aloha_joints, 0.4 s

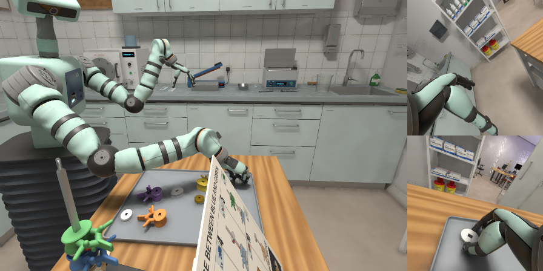R joints 42 34 -14 69 40 -71 85, 663 -339 866, 26 31 -91, 74 -68 -2, 16, tips 13 20 104, 13 58 105, 5 38 52. L joints 65 -15 25 108 42 -160 54, 535 167 1108, 0 0 -100, -100 0 0, 81, tips 13 10 103, 18 -89 104, 3 -90 105. Torso joints 269. Base. Camera 417 -988 1305, 17 91 -37, 98 -19 -1
[1.137, -0.266, 0.443, 1.886, 0.730, -2.790, 0.942, 1.00, 0.013, 0.010, 0.103, 0.018, -0.089, 0.104, 0.003, -0.090, 0.105, 0.730, 0.594, -0.244, 1.197, 0.702, -1.243, 1.491, 0.19, 0.013, 0.020, 0.104, 0.013, 0.058, 0.105, 0.005, 0.038, 0.052, 0.269, 0.000, 0.000, 0.000]

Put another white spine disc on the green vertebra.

[1.137, -0.266, 0.443, 1.887, 0.730, -2.791, 0.942, 1.00, 0.013, 0.010, 0.103, 0.018, -0.089, 0.104, 0.003, -0.090, 0.105, 0.737, 0.601, -0.230, 1.228, 0.724, -1.291, 1.503, 0.02, 0.013, 0.023, 0.104, 0.013, 0.054, 0.105, 0.005, 0.037, 0.055, 0.269, 0.000, 0.000, 0.000]
